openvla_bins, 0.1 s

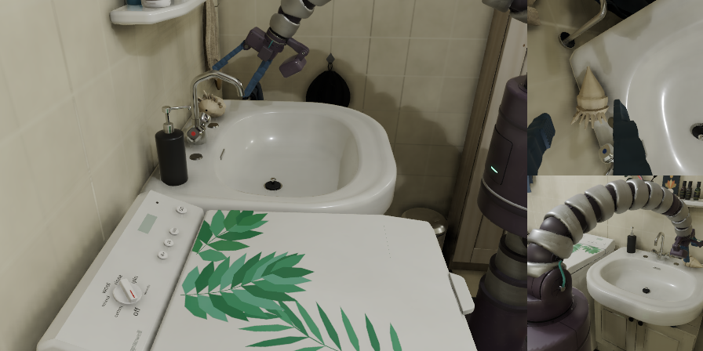R -58 -260 1413, -48 68 55, 83 56 4, 100. Camera 1395, -1 -88 -48

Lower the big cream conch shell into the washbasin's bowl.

123 132 132 127 128 128 220
